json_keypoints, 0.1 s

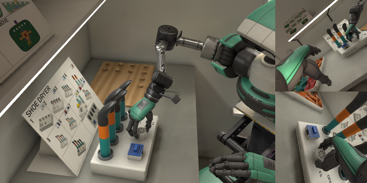R 591 -149 78, 0 0 -100, 100 9 0, 38, tips 15 20 124, 24 73 125, 6 73 125, -10 42 57, -22 41 51. L 553 246 201, 41 -46 -79, -52 59 -62, 96, tips 15 12 123, 21 -106 124, 4 -106 125, -13 -107 122, -28 -104 102. Base. Camera 1035 565 806, -43 -72 -54, -86 51 1
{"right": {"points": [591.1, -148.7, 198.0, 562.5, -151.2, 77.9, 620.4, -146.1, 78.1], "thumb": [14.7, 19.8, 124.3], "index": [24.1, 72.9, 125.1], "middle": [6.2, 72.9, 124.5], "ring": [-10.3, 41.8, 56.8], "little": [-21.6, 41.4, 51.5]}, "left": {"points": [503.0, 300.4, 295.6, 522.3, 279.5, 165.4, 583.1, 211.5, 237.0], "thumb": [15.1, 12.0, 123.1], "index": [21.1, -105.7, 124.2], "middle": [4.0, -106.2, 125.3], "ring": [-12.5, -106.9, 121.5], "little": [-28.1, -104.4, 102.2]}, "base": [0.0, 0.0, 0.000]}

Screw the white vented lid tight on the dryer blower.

{"right": {"points": [591.3, -148.7, 195.6, 570.0, -148.3, 75.5, 613.2, -149.0, 75.6], "thumb": [16.0, 31.5, 122.4], "index": [23.4, 68.1, 124.3], "middle": [6.1, 69.1, 123.6], "ring": [-10.5, 42.0, 56.6], "little": [-21.2, 41.4, 51.4]}, "left": {"points": [503.4, 300.4, 295.5, 522.7, 279.5, 165.3, 583.6, 211.5, 236.8]}, "base": [0.0, -0.1, 0.000]}
